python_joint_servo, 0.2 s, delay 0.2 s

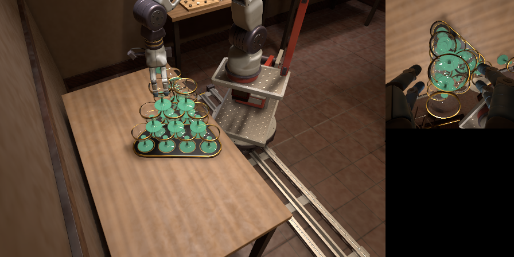R joints 26 13 108 0 60 122, 718 -211 317, 0 0 -100, -85 -53 0, 104, tips 19 -60 147, 18 60 147, -18 60 147, -18 -60 147. Torso joints 380. Base. Camera 1377 217 927, -61 -28 -75, -39 92 -2
arm.servo_j([0.462, 0.219, 1.885, 0.001, 1.040, 2.126])
arm.gripper.move(0.104)
arm.move_thumb(0.019, -0.060, 0.147)
arm.move_index(0.018, 0.060, 0.147)
arm.move_middle(-0.018, 0.060, 0.147)
arm.move_ring(-0.018, -0.060, 0.147)
torso.move(0.380)
base.move(0.000, 0.000, 0.000)

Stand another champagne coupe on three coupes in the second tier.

arm.servo_j([0.555, 0.136, 1.908, 0.001, 1.099, 1.928])
arm.gripper.move(0.105)
arm.move_thumb(0.019, -0.061, 0.147)
